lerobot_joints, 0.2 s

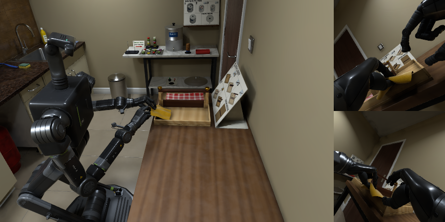R joints 12 1 -54 107 -3 -10 17, 361 219 85, 46 77 -44, 34 30 89, 41, tips 15 19 125, 24 75 126, 6 75 125, -10 40 66, -21 39 59. L joints -31 27 16 133 -2 -9 33, 396 326 65, 81 -3 -58, -58 3 -81, 0, tips 14 -37 126, 25 -48 125, 7 -52 127, -10 -43 56, -22 -42 51. Torso joints 252. Base. Camera 519 -928 833, -3 84 -54, 100 0 -4
{"right_j1.pos": 12.1, "right_j2.pos": 1.1, "right_j3.pos": -54.1, "right_j4.pos": 107.4, "right_j5.pos": -2.9, "right_j6.pos": -10.3, "right_j7.pos": 17.1, "right_grip.pos": 43, "right_thumb_x.pos": 14.7, "right_thumb_y.pos": 18.8, "right_thumb_z.pos": 124.6, "right_index_x.pos": 23.7, "right_index_y.pos": 75.1, "right_index_z.pos": 125.6, "right_middle_x.pos": 6.5, "right_middle_y.pos": 75.1, "right_middle_z.pos": 125.4, "right_ring_x.pos": -10.1, "right_ring_y.pos": 40.1, "right_ring_z.pos": 66.2, "right_little_x.pos": -21.4, "right_little_y.pos": 38.8, "right_little_z.pos": 59.3, "left_j1.pos": -31.3, "left_j2.pos": 27.3, "left_j3.pos": 16.1, "left_j4.pos": 132.9, "left_j5.pos": -2.3, "left_j6.pos": -9.4, "left_j7.pos": 33.2, "left_grip.pos": 0, "left_thumb_x.pos": 13.9, "left_thumb_y.pos": -36.6, "left_thumb_z.pos": 125.9, "left_index_x.pos": 24.5, "left_index_y.pos": -48.4, "left_index_z.pos": 125.1, "left_middle_x.pos": 6.9, "left_middle_y.pos": -51.8, "left_middle_z.pos": 126.8, "left_ring_x.pos": -10.4, "left_ring_y.pos": -42.8, "left_ring_z.pos": 55.9, "left_little_x.pos": -21.8, "left_little_y.pos": -41.8, "left_little_z.pos": 50.6, "t1.pos": 251.9, "forward.pos": 0.0, "left.pos": 0.0, "turn_left.pos": 0.0}

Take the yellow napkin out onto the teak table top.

{"right_j1.pos": 11.1, "right_j2.pos": 0.1, "right_j3.pos": -54.6, "right_j4.pos": 105.7, "right_j5.pos": -4.6, "right_j6.pos": -7.8, "right_j7.pos": 15.7, "right_grip.pos": 42, "right_thumb_x.pos": 14.6, "right_thumb_y.pos": 19.1, "right_thumb_z.pos": 124.6, "right_index_x.pos": 23.7, "right_index_y.pos": 75.2, "right_index_z.pos": 125.6, "right_middle_x.pos": 6.5, "right_middle_y.pos": 75.5, "right_middle_z.pos": 125.5, "right_ring_x.pos": -9.8, "right_ring_y.pos": 40.7, "right_ring_z.pos": 65.8, "right_little_x.pos": -21.0, "right_little_y.pos": 39.0, "right_little_z.pos": 59.1, "left_j1.pos": -32.2, "left_j2.pos": 26.0, "left_j3.pos": 16.1, "left_j4.pos": 132.3, "left_j5.pos": -2.9, "left_j6.pos": -7.1, "left_j7.pos": 32.7, "left_grip.pos": 0, "left_thumb_x.pos": 16.4, "left_thumb_y.pos": -57.1, "left_thumb_z.pos": 119.2, "left_index_x.pos": 21.7, "left_index_y.pos": -40.9, "left_index_z.pos": 122.3, "left_middle_x.pos": 5.9, "left_middle_y.pos": -41.9, "left_middle_z.pos": 121.4, "left_ring_x.pos": -10.6, "left_ring_y.pos": -43.1, "left_ring_z.pos": 55.8, "left_little_x.pos": -21.1, "left_little_y.pos": -41.0, "left_little_z.pos": 51.2, "t1.pos": 251.9, "forward.pos": 0.1, "left.pos": -0.3, "turn_left.pos": 0.0}
